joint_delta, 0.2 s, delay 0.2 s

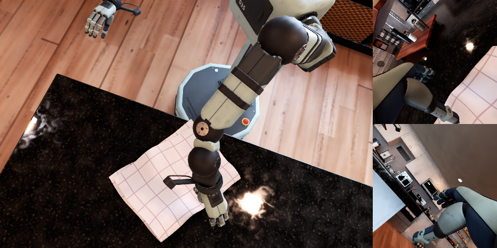R joints 92 56 35 96 -56 -4 -96, 570 -198 925, 64 52 -57, 40 40 82, 74, tips 13 -4 104, 18 83 105, 3 83 105, -10 83 102. L joints 135 2 -19 88 31 -36 57, 516 459 1003, 0 0 -100, 5 -100 0, 81, tips 12 11 103, 18 -89 104, 3 -90 105, -10 -90 102. Torso joints 712. Camera 664 410 1765, -25 -22 -94, -89 44 13

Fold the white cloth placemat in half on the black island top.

R498499501498499500501501t500500500i500500500m500500500r500501500 L617571437657260782117500t501500500i500500500m500500500r500499500
